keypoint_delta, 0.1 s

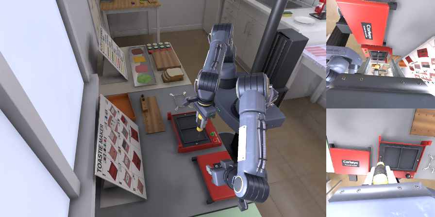R 163 674 619, -1 100 0, -37 0 93, 29. L 197 685 403, -15 71 69, -98 0 -21, 56. Base. Camera 1691, -1 69 73, 100 1 0

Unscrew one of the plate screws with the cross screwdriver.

R499504502496500529507501470 L500500500 B500500500
